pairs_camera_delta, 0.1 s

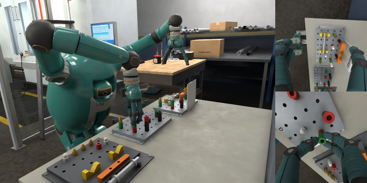R -15 113 789, 5 97 24, 42 20 -88, 8, tips 0 -13 145, 12 12 146, -12 12 147. L 224 -173 1174, 5 96 27, 81 12 -57, 126, tips 0 75 145, 12 -74 147, -12 -74 147. Base. Camera 390, -4 -96 -27

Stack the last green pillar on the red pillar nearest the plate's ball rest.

R: position x=+0 y=+5 z=+1 grip=-8 thumb thumb_x=+0 thumb_y=+8 thumb_z=-3 index index_x=+0 index_y=-5 index_z=-2 middle middle_x=+0 middle_y=-7 middle_z=-2 | L: position x=+0 y=+0 z=+0 | base forward=+0 left=+0 turn_left=+0.0
